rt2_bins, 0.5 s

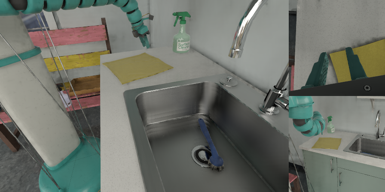R 357 534 228, 16 30 -94, 89 -46 0, 33. Camera 856 -271 510, -45 68 -57, 85 52 -5

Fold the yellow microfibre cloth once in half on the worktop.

0 128 126 114 128 128 128 179
